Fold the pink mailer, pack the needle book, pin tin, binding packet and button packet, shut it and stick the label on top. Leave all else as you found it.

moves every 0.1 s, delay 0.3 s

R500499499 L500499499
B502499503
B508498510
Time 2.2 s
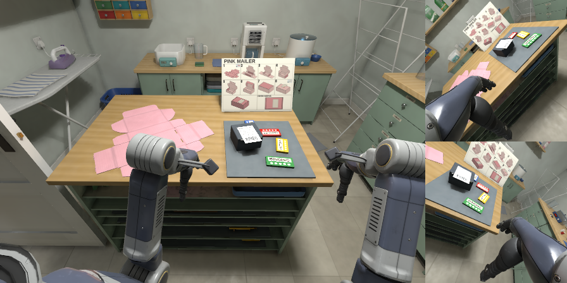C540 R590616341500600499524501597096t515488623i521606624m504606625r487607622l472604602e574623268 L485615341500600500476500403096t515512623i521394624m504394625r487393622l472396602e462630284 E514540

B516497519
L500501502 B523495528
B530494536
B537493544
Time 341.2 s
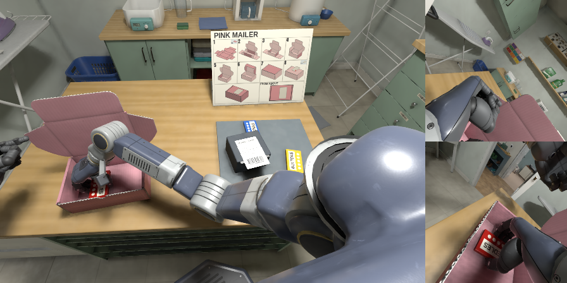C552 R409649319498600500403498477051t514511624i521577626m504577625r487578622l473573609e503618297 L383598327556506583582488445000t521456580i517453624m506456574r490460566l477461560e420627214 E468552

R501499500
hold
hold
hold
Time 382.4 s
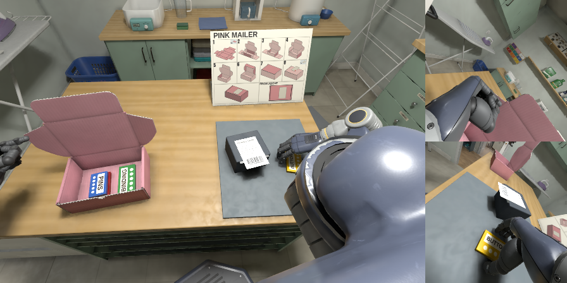C552 R573649343498600500401498517073t515503624i521591625m504591625r487591622l473593608e578623276 L383598328556506583582488445000t521456580i517453624m506456574r490460566l477461560e419627214 E468552

Rt500505500i500495500m500495500r500495500
Rt500506500m500495500r500495500
Rt500505500i500498500m500499500
Rt501511500i500496500m500498500
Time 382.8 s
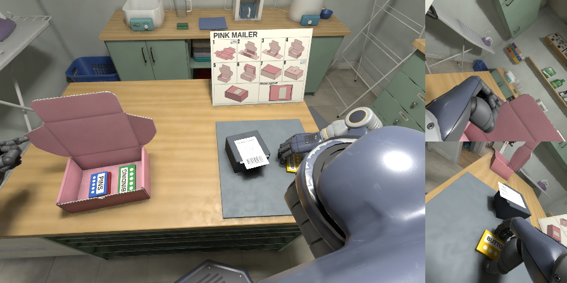C552 R573649343498600500401498517063t515507624i521585625m504585625r487585622l473584609e577623276 L383598328556506583582488445000t521456580i517453624m506456574r490460566l477461560e419627214 E468552

Rt501517499i500492500m500497500
Rt501519498i500491499m500495499
Rt500498500i500502500m501500500
Rt500501500i500499500m500499500r500496500l500497500
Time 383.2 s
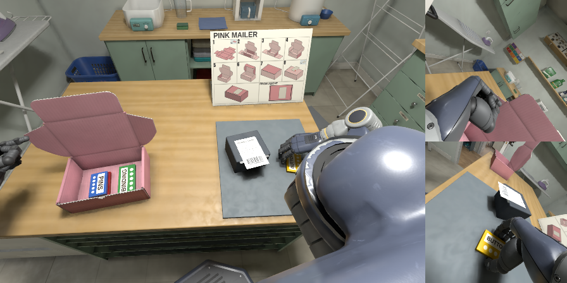C552 R573649343498600500401498517052t515514624i521580625m504582625r487582622l473584609e578623276 L383598328556506583582488445000t521456580i517453624m506456574r490460566l477461560e419627214 E468552

Rt501508500i500494500m500497500r500493500l500493500
Rt501515498i500490499m500495499
Rt501519497i500490499r500498500
Rm500496499r500498500l500498500
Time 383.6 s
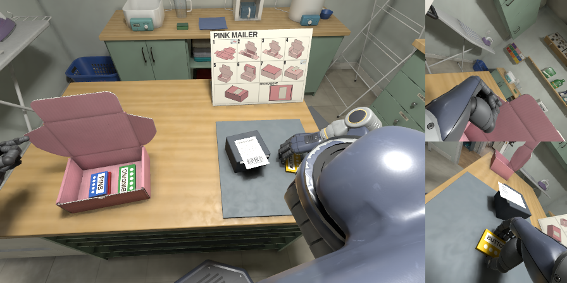C552 R573649343498600500401498517051t515514624i521580625m504581625r487580622l473581609e578623276 L383598328556506583582488445000t521456580i517453624m506456574r490460566l477461560e419627214 E468552

Ri500491499
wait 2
R499491500
R498480501501501501500
R497468501501503502500
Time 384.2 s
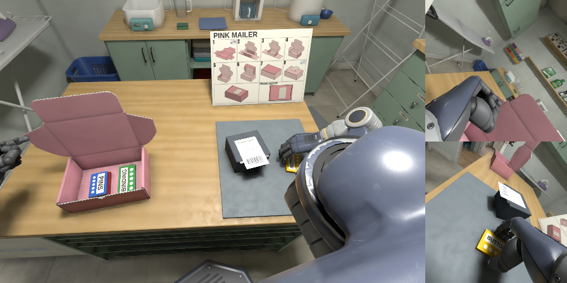C552 R573649343498600500401498517049t515515624i521579625m504580625r487579622l473576609e578623276 L383598328556506583582488445000t521456580i517453624m506456574r490460566l477461560e419627214 E468552

R494460501501505502500
R489459501501507503500
R483463500501506504500
R472473497501502505500
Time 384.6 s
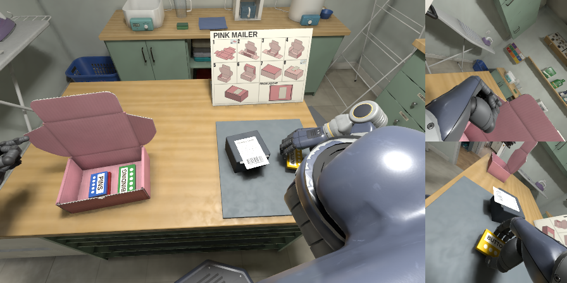C552 R572639344497600501402496520049t515516624i521579625m504580625r487579622l473576609e580621278 L383598328556506583582488445000t521456580i517453624m506456574r490460566l477461560e419627214 E468552

R460483495501498505500e492505502
R455488493501496505500
R454490492501495505500
R453493493501494504500
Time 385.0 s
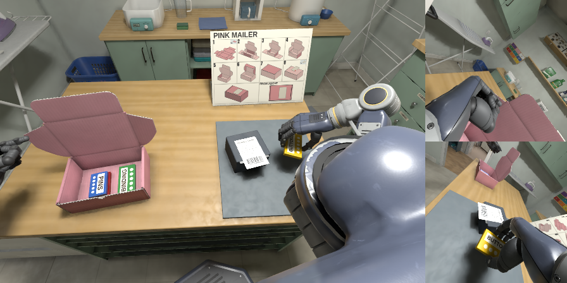C552 R561625344490599503404490525049t515516624i521579625m504580625r487579622l473576609e578622280 L383598328556506583582488445000t521456580i517453624m506456574r490460566l477461560e419627214 E468552

R452497495500494503500
R452499496500493502500
R453500496501493501500e492502508
R453500495500493501500e493501509
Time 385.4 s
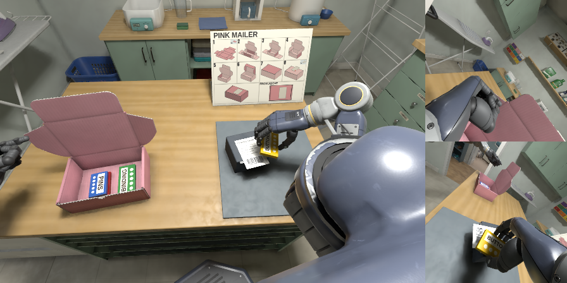C552 R540621341485599503403484517049t515516624i521579625m504580625r487579622l473576609e572625282 L383598328556506583582488445000t521456580i517453624m506456574r490460566l477461560e419627214 E468552

R453499495500493502500e492501511
R453499494501494502500e492500512
R453500492501495501500
R453500490500495500500
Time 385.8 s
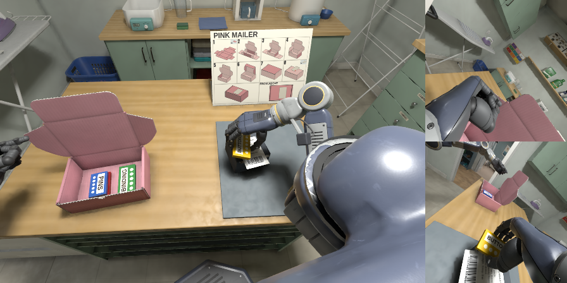C552 R516621340483598501402482505049t515516624i521579625m504580625r487579622l473576609e569625287 L383598328556506583582488445000t521456580i517453624m506456574r490460566l477461560e419627214 E468552

R453501489500496499500
R453502489501496499500
R453502489501496499500t499518497i500490499r501497499
R454501489501496499500
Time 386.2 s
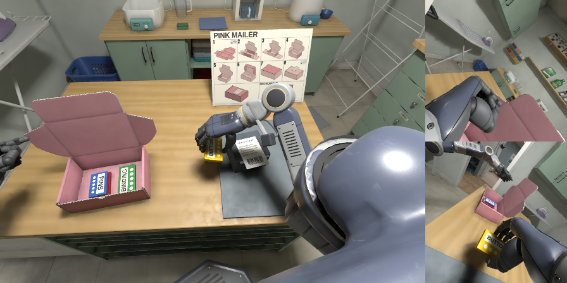C552 R497621336483599499401483498049t515516624i521579625m504580625r487579622l473576609e565625294 L383598328556506583582488445000t521456580i517453624m506456574r490460566l477461560e419627214 E468552

R454501489501497499500e486490527
R454501489501497499500
R454500490500496499500
R453500490500496499500
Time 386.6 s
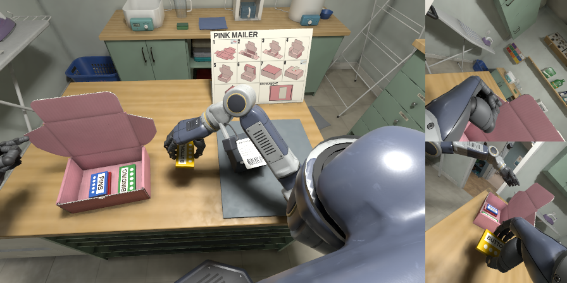C552 R476622331485599499401485492049t515516624i521579625m504580625r488579622l473576609e559622305 L383598327556506583583488445000t521456580i517453624m506456574r490460566l477461560e419627214 E468552

R453502490501496499500
R454506493501496498500
R456510495501496497500
R458515498502496496500
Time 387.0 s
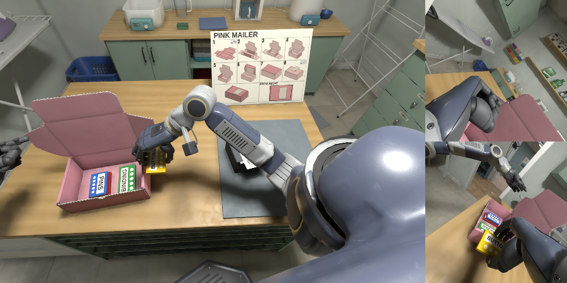C552 R455623327488599498402488485049t514516624i521579625m504580625r488579621l473576609e547616317 L383598327556506583583488445000t521456580i517453624m506456574r490460566l477461560e420627214 E468552

R462521500502496495500e467484513
R474529501501497496500t501518497r500498500
R488535501501499499500
R497532501
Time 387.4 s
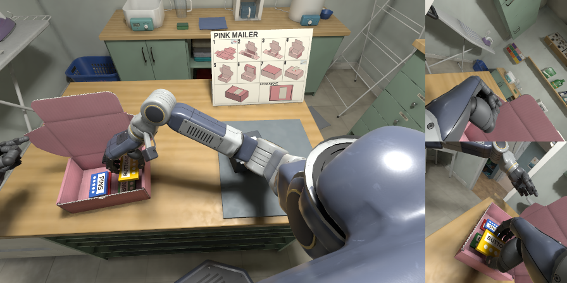C552 R436629324495600499403495478049t514516624i521579625m504580625r488579621l473576609e532609324 L383598327556506583583488445000t521456580i517453624m506456574r490460566l477461560e420627214 E468552

R501523501
R502512501
hold
hold
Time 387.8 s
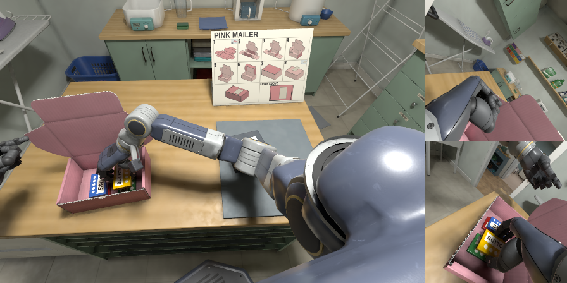C552 R430642325498600499403498476049t515516624i521579625m504580625r488580622l473576609e530612321 L383598327556506583582488445000t521456580i517453624m506456574r490460566l477461560e420627214 E468552

hold
hold
hold
hold
R502500500
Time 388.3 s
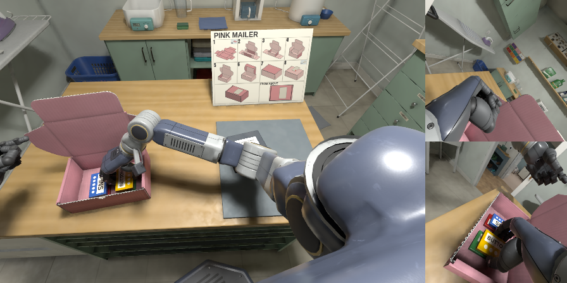C552 R430645325497600500403497477049t515516624i521579625m504580625r488580622l473576609e530613320 L383598327556506583582488445000t521456580i517453624m506456574r490460566l477461560e420627214 E468552

Rt502518497m500496500
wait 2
R501500499
R501502500
R501504500
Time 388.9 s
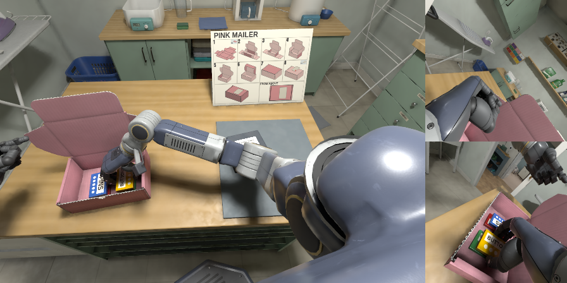C552 R431645325497600500403497477049t515516624i521579625m504580626r488580622l473576609e531613320 L383598327556506583582488445000t521456580i517453624m506456574r490460566l477461560e420627214 E468552

R501505499
R501505499
R501505499
R501505499
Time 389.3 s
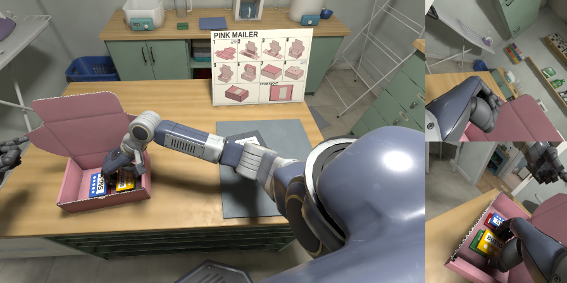C552 R431646325497600500403497477049t515516624i521579625m504580626r488580622l473576609e531613320 L383598327556506583582488445000t521456580i517453624m506456574r490460566l477461560e420627214 E468552

R501499499
hold
hold
hold
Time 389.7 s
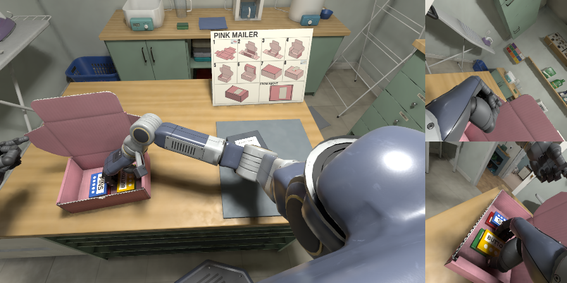C552 R431648325497600500403497477049t515516624i521579625m504580626r488580622l473576609e531614320 L383598327556506583582488445000t521456580i517453624m506456574r490460566l477461560e420627214 E468552

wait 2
Rt500517497
R501500500t500508499i500495499m500498499r500499500
Rt500499500i500501500m500501500r500501500
Rt500498500i500502500m500502500r500502500l500502500
Rt500497500i500503500m500503500r500503500l500504500
Rt500497500i500504500m500504500r500504500l500505500
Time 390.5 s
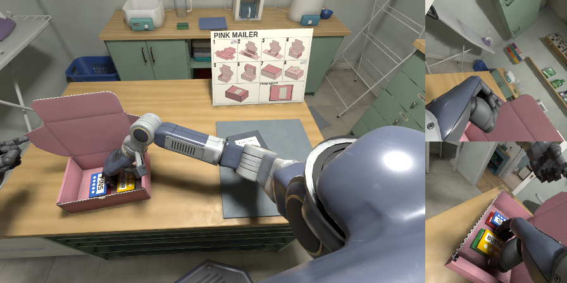C552 R431648325497600500403497477052t516514624i521581625m504581626r488581622l473577609e531614319 L383598327556506583582488445000t521456580i517453624m506456574r490460566l477461560e420627214 E468552

Rt500493500i500506500m500505500r500506500l500508500
Ri500504500
Rt500496500
Rl500502500
Rt500502500i500499500m500499500r500499500l500502500
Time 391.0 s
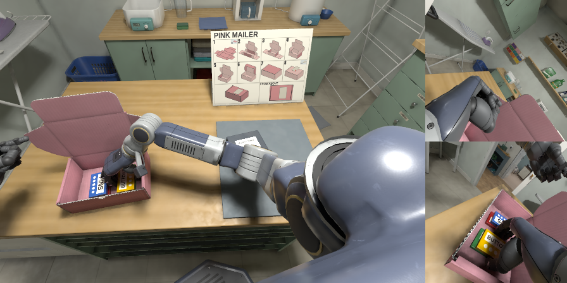C552 R431648325497600500403497477063t515508624i521587625m504586625r487586622l473585609e531614319 L383598327556506583582488445000t521456580i517453624m506456574r490460566l477461560e420627214 E468552

R501498499t500506500i500495500m500495500r500495500l500496500
R501497499t500501500i500499500m500499500r500499500l500497500
R501492500t499499500r500501500l499502500
R501486500t499499500i500501500m500501500r500501500l499503500
R501475499t500497500i500502500m500502500r500502500l500502500
R501462498t500499500i500501500m500501500r500501500l500501500
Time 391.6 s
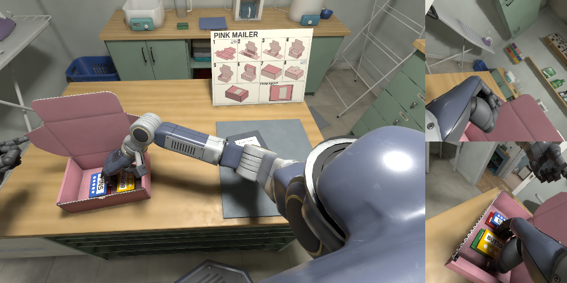C552 R431646325497600500403497477060t515509624i521585625m504585625r487585622l473586610e531613320 L383598327556506583582488445000t521456580i517453624m506456574r490460566l477461560e420627214 E468552

R503458497499501500500t500497500i500502500m500503500r500502500l500503499
R504462497498503501500t500499500i500501500m501501500r500501500l500501500
R506472498495507504500t500498500i500502500m501502500r500502500l500501500
R509484500492511506500t500499500i500501500r500501500e513506497
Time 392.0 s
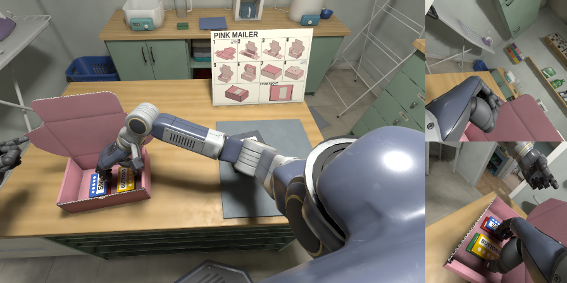C552 R431634325497600500403497477063t515508624i521586625m503586625r487587622l472589609e529609324 L383598327556506583582488445000t521456580i517453624m506456574r490460566l477461560e420627214 E468552

R511491501491513506500t500498500i500501500r500501500l500503499e516511492
R511492501491513506500t500499500l500502499
R511493501491513507500t500499500i500501500m500501500r500501500l500502499
R511493501490514507500
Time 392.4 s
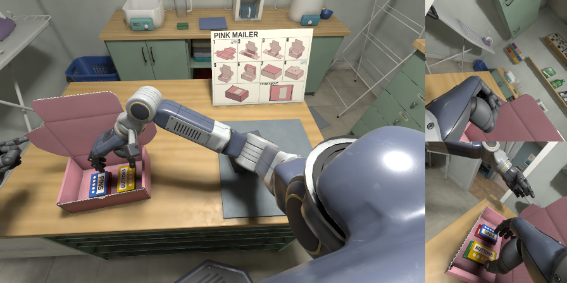C552 R434623324490599492401490490067t515506624i521588625m504588625r487588622l473589609e534611323 L383598327556506583582488445000t521456580i517453624m506456574r490460566l477461560e420627214 E468552

R510493500490514506500t500499500i500501500m500501500r500502500l499503499
R510493500491513506500r500501500
R511493500491513507500t500498500i500501500m500501500r500501500l499504499
R511493500491513507500t500499500
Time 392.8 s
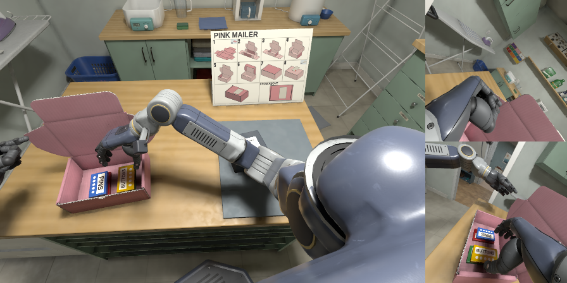C552 R437620324477595480403479513068t515505624i521588625m504589625r487589622l473588610e539618315 L383598327556506582582488445000t521456580i517453624m506456574r490460566l477461560e420627214 E468552

R511493499491513506500t500499500i500501500m500501500r500501500l500503499
R511494499491514506500
R510494500491514506500t500498500i500502500m500502500r500502500l500502499
R509494500491513507500t500499500i500501500m500501500r500501500l500501500
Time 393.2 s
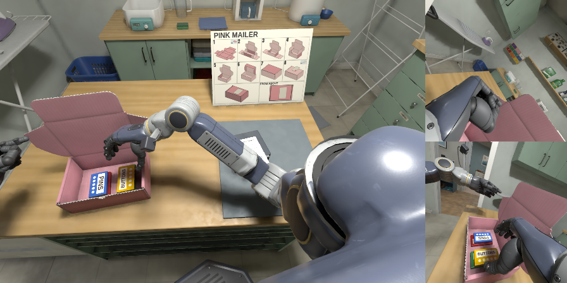C552 R441617325463589474411473536070t515504624i521589626m504589625r487590622l472591608e543625305 L383598327556506582582488445000t521456580i517453624m506456574r490460566l477461560e420627214 E468552

R509494501491513507500t500498500i500502500m500502500r500502500l500502499
R508495501490513506500t500499500r500501500l499502499
R507495502490513506500t500497500i500503500m500503500r500502500l499503499
R507495502491514507500t500499500i500501500m500501500r500501500l500501500
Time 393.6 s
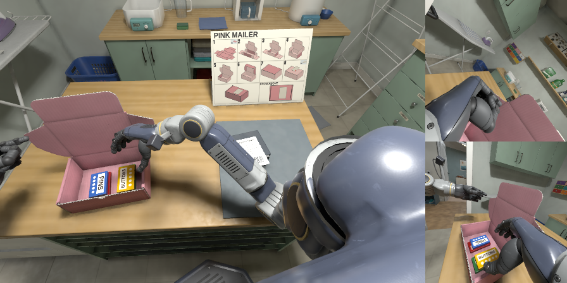C552 R445614325448580471424471558073t515503624i521591626m504591625r487592622l473592608e545630292 L383598327556506583582488445000t521456580i517453624m506456574r490460566l477461560e420627214 E468552

R507495502491514507500t500497500i500503500m500503500r500503500l500502499
R507495502491513506500t500499500i500501500m500501500r500501500
R507495502491513506500t500497500i500503500m500503500r500503500l500502499
R507496502491513507500t500499500i500501500m500501500r500501500
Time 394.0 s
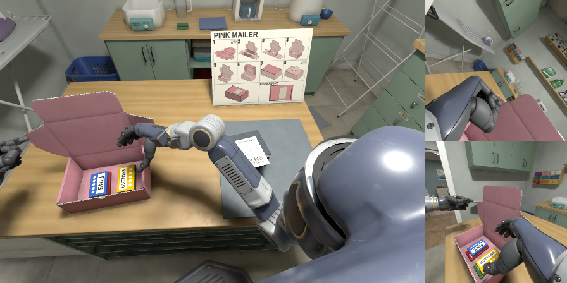C552 R447612326434570472441475577077t515501624i521593626m504593625r487593622l472595607e544633280 L383598327556506583582488445000t521456580i517453624m506456574r490460566l477461560e420627214 E468552

R507495501491513507500t500497500i500503500m500503500r500503500l499505498
R507495501491514506500t500499500i500501500m500501500r500501500l499503499
R506495501491514506500t500497500i500502500m500503500r500503500l499504498
R506495501491513507500t500499500m500501500r500501500l500502499
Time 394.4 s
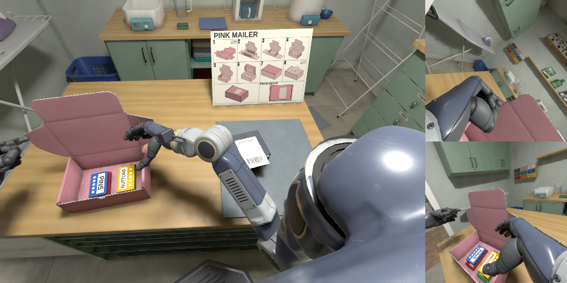C552 R450609327422559478460482590082t515498624i521596626m504595625r487596622l473595607e543634270 L383598328556506583582488445000t521456580i517453624m506456574r490460566l477461560e419627214 E468552

R507495501491513507500t500498500i500502500m500503500r500503500l500503499
R507495501491514507500m500501500r500501500l500502499
R506495501490514507500t500497500i500502500m500503500r500503500l500503499
R506495501490513507500t501499500m500501500r500501500l500501500
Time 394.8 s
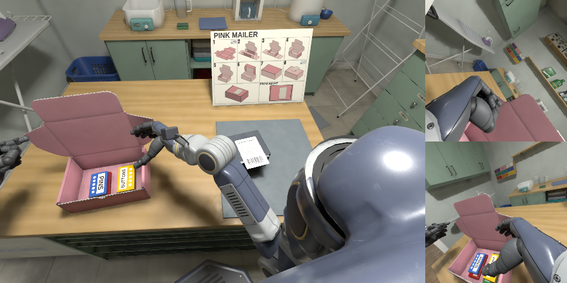C552 R452607329413548487482492598087t515496624i521598626m504598625r487598622l473597606e543634261 L383598328556506583582488445000t521456580i517453624m506456574r490460566l477461560e419627214 E468552

R505495502491513506500t501498500i499502500m500503500r500503500l500502499 L501499498499500499500
R505494503491513506500m500501500r500501500 L500498497497501498500
R504493505491514507500t500497500i500502500m500503500r500503500l500502499 L498498495494501498500
R503494507490514507500t500499500m500501500r500501500 L497498493491502497500
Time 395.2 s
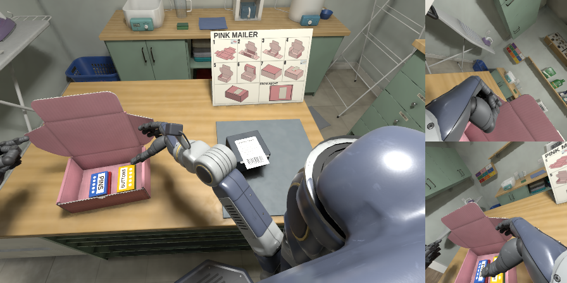C552 R454604330407538500503507600092t515493624i522600626m504600626r487601622l472600605e543633258 L383598328556506582582487445000t521456580i517453624m506456574r490460566l477461560e419627214 E468552

R503494507490513507500t500498499i500502499m500503499r500503500l500502499 L497497491490502495500
R503494507491513507500t500499500m500502500r501501500 L496496490490502495500
R502493507491513506500t500497499i500503499m500503500r501503500l500502499 L496496491489503495500
R502493507491513506500t499500500i500502499m500499500r500499500l500499500e499497547 L497497491489503495500
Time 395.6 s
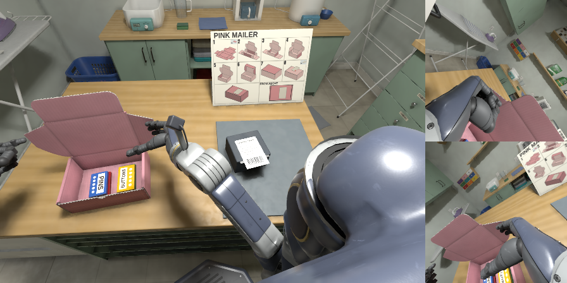C552 R455601333406529515522522595096t515491624i521602625m504602626r487603622l472602604e544634265 L382598325558512580580478445000t521456580i517453624m506456574r490460566l477461560e414625214 E468552

R502494506492511505500t500498499i500505498m500502500r500502500l500501499 L498497493491502496500
R503495505494508504500 L499498495494502497500
R502496502497505503500l500501500 L500498496497501498500
Rt500499500l500499501
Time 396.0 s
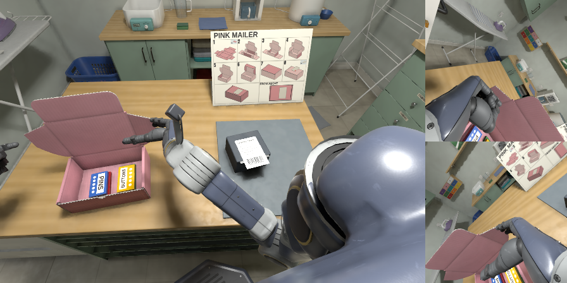C552 R456598337408523532539538584096t515489623i521600626m504604625r487605622l473602603e543633282 L380597321563520575576461447000t521456580i517453624m506456574r490460566l477461560e407620213 E468552

Rl500500501
Rl499501500
hold
hold
